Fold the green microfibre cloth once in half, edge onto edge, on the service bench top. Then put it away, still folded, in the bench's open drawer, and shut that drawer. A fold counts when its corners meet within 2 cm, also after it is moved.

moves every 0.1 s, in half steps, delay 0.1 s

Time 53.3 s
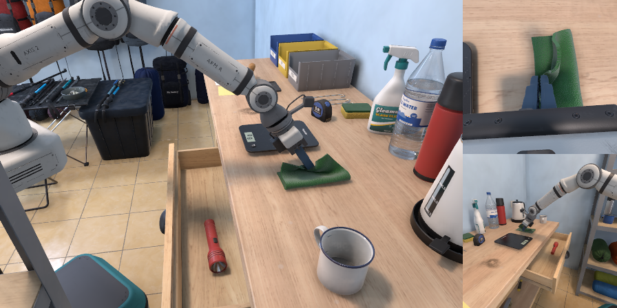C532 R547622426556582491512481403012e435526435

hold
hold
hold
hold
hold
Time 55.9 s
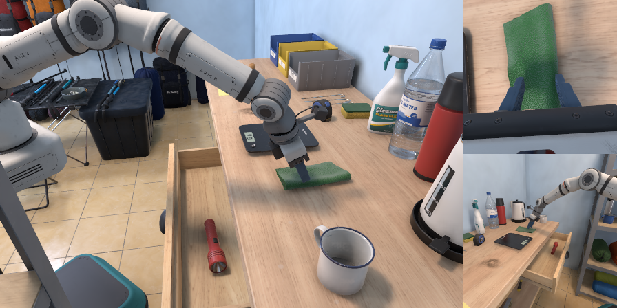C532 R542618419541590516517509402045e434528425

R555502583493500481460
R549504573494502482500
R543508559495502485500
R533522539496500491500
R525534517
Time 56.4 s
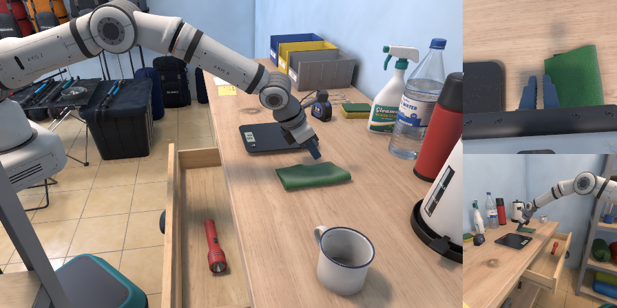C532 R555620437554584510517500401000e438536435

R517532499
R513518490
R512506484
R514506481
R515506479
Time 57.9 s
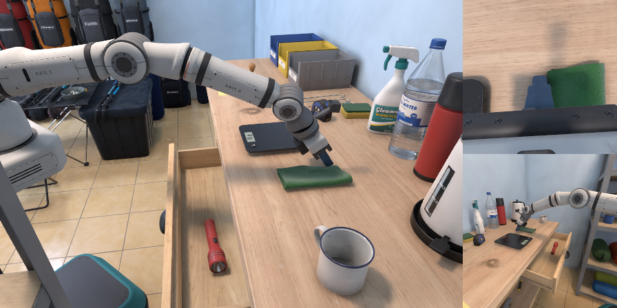C532 R562623432554583510517500402000e440546432

R451460470504500509525
R435478446507500516500
R423496431508498521532
R421504430510498522500
R428504437509498520524
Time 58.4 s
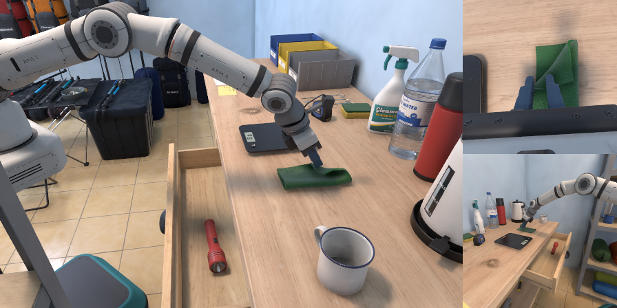C532 R546617420544589514518507402027e435530423

R445502452507500516500
R462502467504500512500
R480500483
R494502494
hold
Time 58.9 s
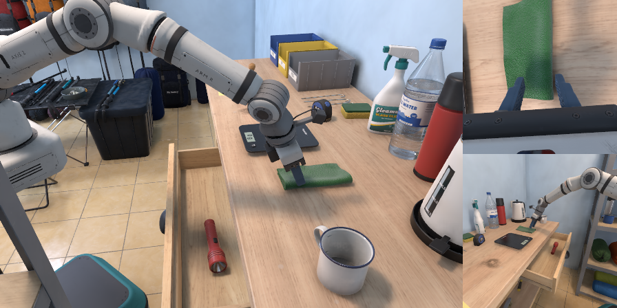C532 R535618411535592519517514402046e432526418

hold
R501514498
R499528497
R499536497
R500528500
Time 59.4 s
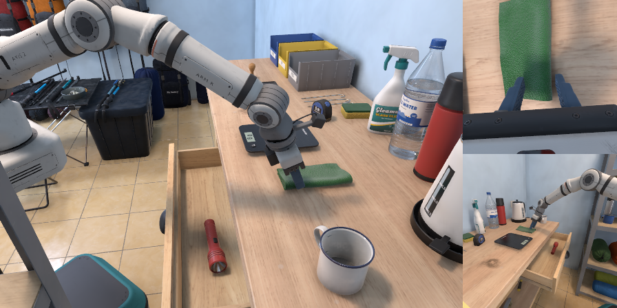C532 R536622410535592519517513402046e433529418

R500516500
R500508500
hold
R500508500502500501460
R500508500502500501460
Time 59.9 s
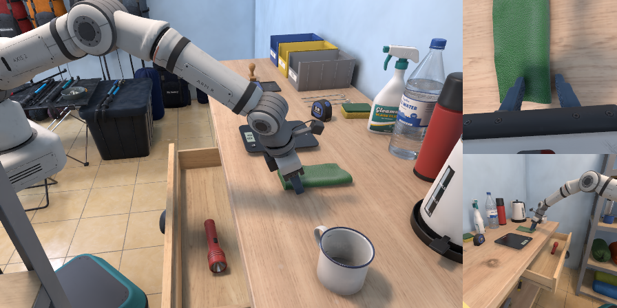C532 R536624410535592518517513402044e434530418

R499508502502500501460
R499506506501498503490
R501506503499498502490
R501506498500500500492
R500506500500500500491
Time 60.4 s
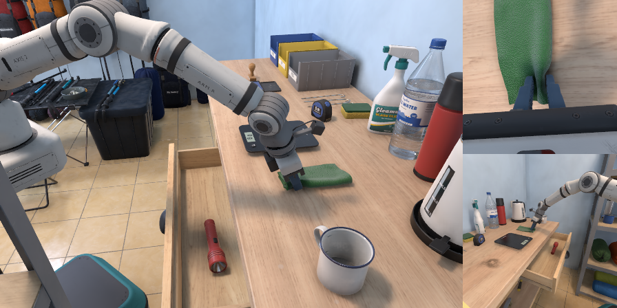C532 R536624410535592519517514402022e434530417

R499506502500500500490
R500506500499500502493
R501506498499500502493
R500508500500500500493
hold
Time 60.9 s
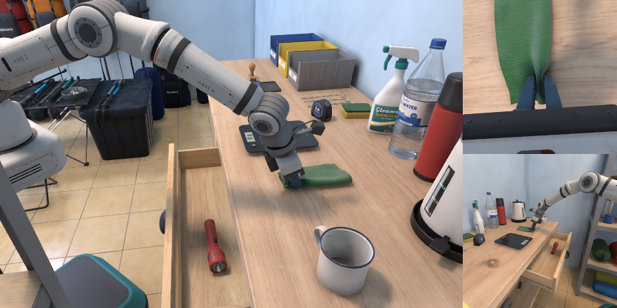C532 R536624410535592519517514402008e434530417

hold
R500508500499500502500
hold
hold
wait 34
R500498500
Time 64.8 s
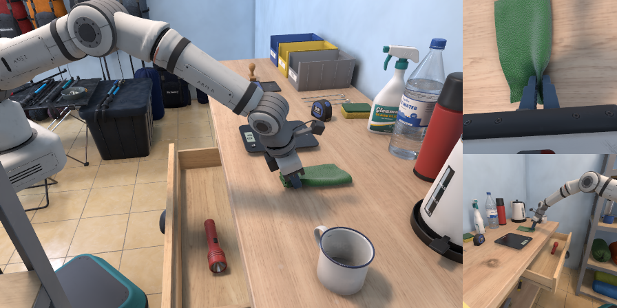C532 R536624410535592519517514402008e434530417

R503480499
R505458503499498502500
R507438507496496502500
R504426512494490506500
R500420519490482508500
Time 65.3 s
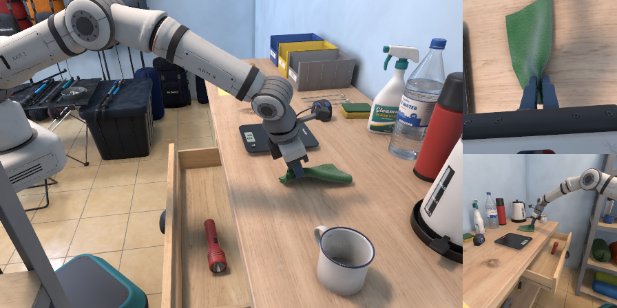C532 R537612412532593518520512403007e432526419

R496420526488476512500
R496420530487472513500
R496426526487474513500
R497440520489478510500
R497460512491486506500
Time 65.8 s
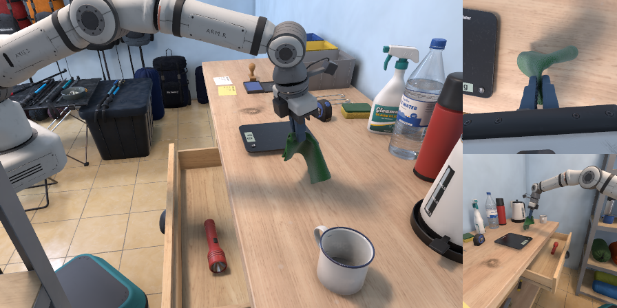C532 R536592418518597514540505409007e434526424

R499482506
hold
R500502500502498501500
hold
R500500500
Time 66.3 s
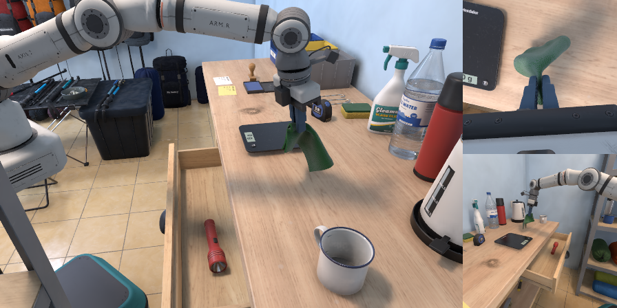C532 R536590419516598513543505410007e434528425

hold
hold
hold
hold
hold
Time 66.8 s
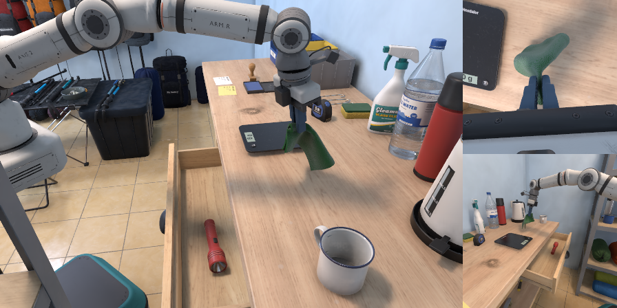C532 R536590419516598513543505410007e434528425

hold
hold
hold
hold
hold
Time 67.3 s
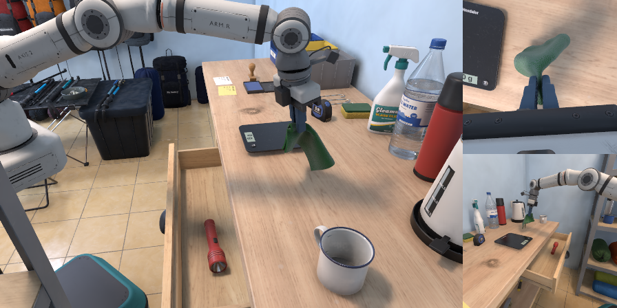C532 R536590419516598513543505410007e434528425

hold
hold
hold
hold
hold
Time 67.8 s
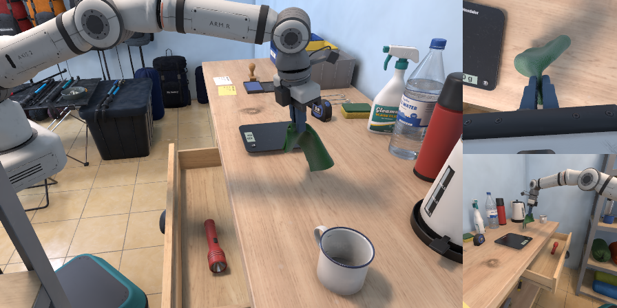C532 R536590419516598513543505410007e434528425

hold
hold
hold
hold
hold
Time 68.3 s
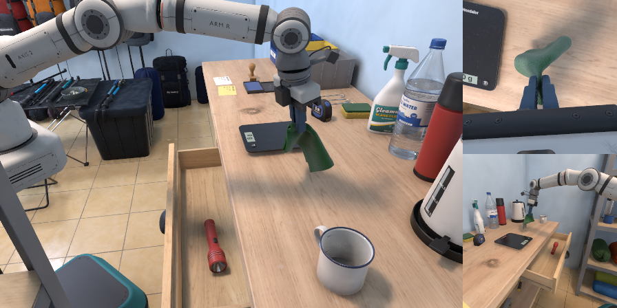C532 R536590419516598513543505410007e434528425

hold
hold
hold
hold
hold
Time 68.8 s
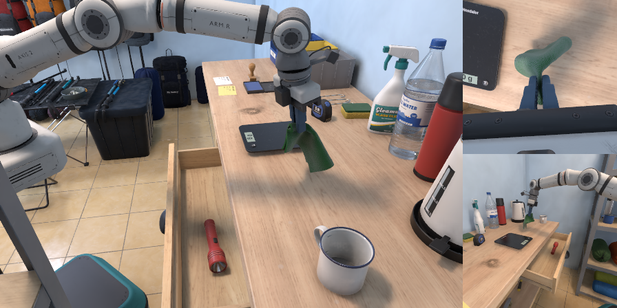C532 R536590419516598513543505410007e434528425

hold
hold
hold
hold
hold
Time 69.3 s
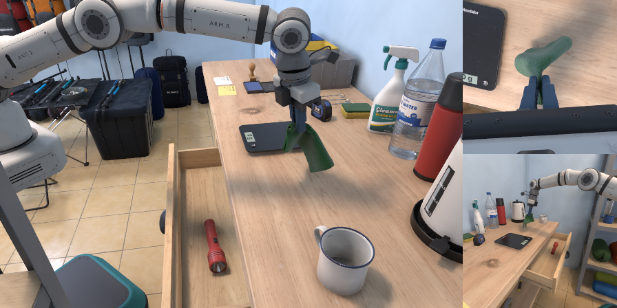C532 R536590419516598513543505410007e434528425

hold
hold
hold
hold
hold
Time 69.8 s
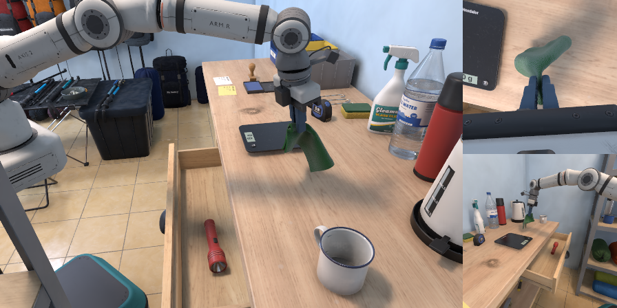C532 R536590419516598513543505410007e434528425

R480498509497498501500
R460498520497494501500
R432492534496492502500
R415494539495490504500
R406494543494490506500
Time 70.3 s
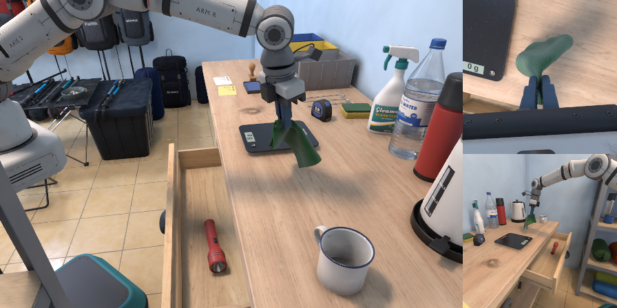C532 R523589425514598511547503412007e425509429

R401494547494490506500
R403496551496488507500
R405498555495488509500
R411500560493488507500
R414502567494488506500
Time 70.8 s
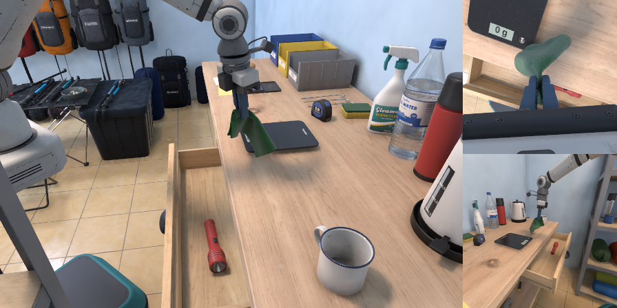C532 R498588439509599507556501417007e409490437

R419506575496490507500
R424508578496490507500
R431512582496490507500
R433512583494490506500
R434514584494490506500
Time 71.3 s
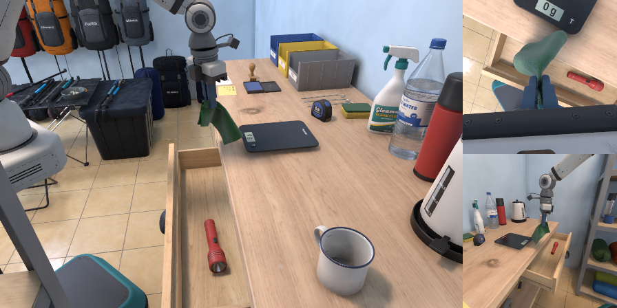C532 R478591459503600502563500422007e399482447

R438520582497490505500
R446544568498490503500
R459568552498492503500
R476590528
R490600508
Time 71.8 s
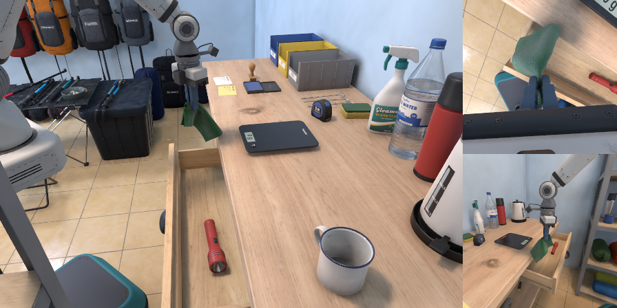C532 R466605475500600499568500427007e400484456

R498602496
R501602494
R501602494
R502598489
R501582475
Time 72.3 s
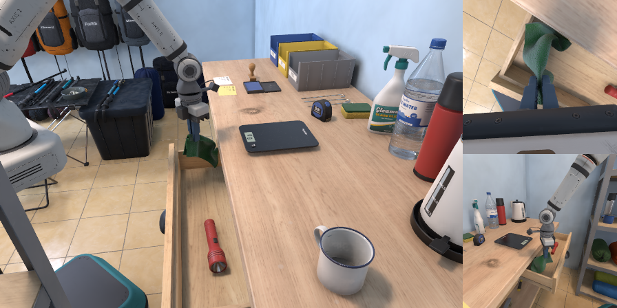C532 R466632474500600500568500427007e414498459

R504568460
R505554447
R506546440
R505544438
R505544438
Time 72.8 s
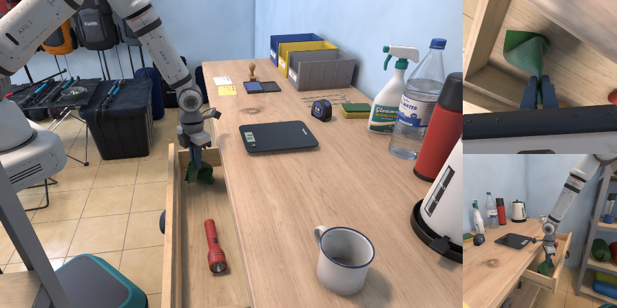C532 R467647460500600500568500427007e423507452

R508542441
R512538446499500497500
R514534450500500493500
R515532453501498491500
R517532454501498491500
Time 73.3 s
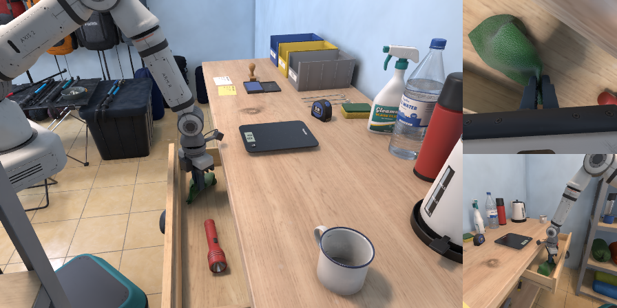C532 R470657446504600501568498427007e429515443

R518532455501500491500
R517528461501500491500
R513520468500500493521
R506512483
R501506494
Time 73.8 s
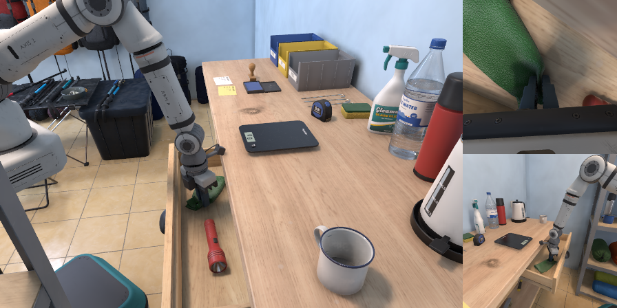C532 R474664437510600501568494427012e432520437

hold
R497502501
hold
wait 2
R496482502
R494460501500500500496
